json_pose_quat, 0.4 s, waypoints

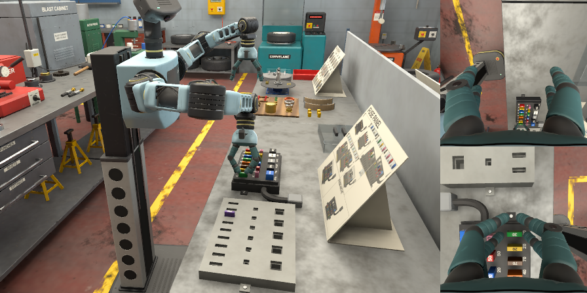R 380 -222 938, -3 -42 -91, -99 11 -2, 10, tips 19 -14 131, 19 12 130, -19 25 131, -19 -25 131. L 381 309 1129, 0 0 -100, 99 -11 0, 112, tips 19 66 131, 19 -66 131, -19 -66 131, -19 66 131. Base. Camera 396 -1248 1473, -8 91 -40, 100 8 -1
{"right": {"position": [0.380, -0.222, 0.938], "rotation": [0.156, 0.651, -0.728, 0.152], "gripper": 0.010, "thumb": [0.019, -0.014, 0.131], "index": [0.019, 0.012, 0.130], "middle": [-0.019, 0.025, 0.131], "ring": [-0.019, -0.025, 0.131]}, "left": {"position": [0.381, 0.309, 1.129], "rotation": [0.002, -0.745, -0.667, 0.001], "gripper": 0.112, "thumb": [0.019, 0.066, 0.131], "index": [0.019, -0.066, 0.131], "middle": [-0.019, -0.066, 0.131], "ring": [-0.019, 0.066, 0.131]}, "base": [0.000, 0.000, 0.000]}

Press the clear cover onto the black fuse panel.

{"right": {"position": [0.377, -0.230, 0.995], "rotation": [0.157, 0.651, -0.727, 0.152], "gripper": 0.037, "thumb": [0.019, -0.026, 0.131], "index": [0.019, 0.027, 0.131], "middle": [-0.019, 0.027, 0.131], "ring": [-0.019, -0.027, 0.131]}, "left": {"position": [0.381, 0.310, 1.129]}}
